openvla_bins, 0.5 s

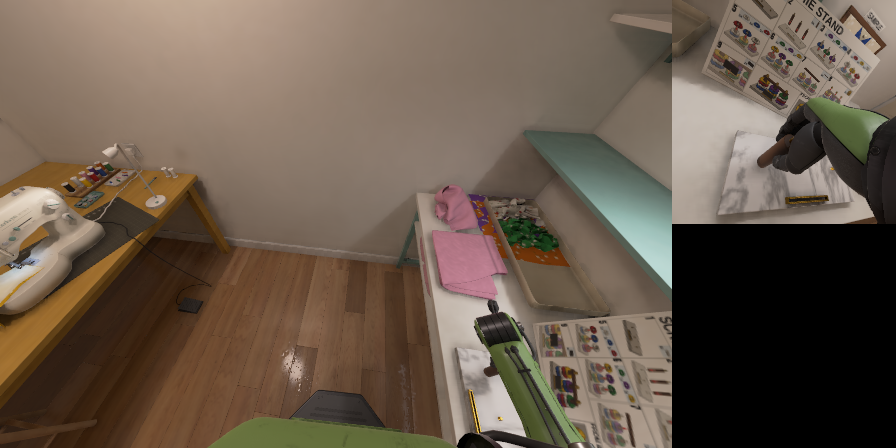R 451 390 606, 1 67 75, 87 36 -34, 20, tips 15 28 125, 24 63 125, 6 62 124, -10 43 56. Base. Head 5 48. Camera 1576, 0 -67 -74

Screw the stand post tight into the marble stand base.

128 128 128 128 128 128 102 129 121 128 128 135 128 128 136 128 128 127 132 128 128 128 128 128
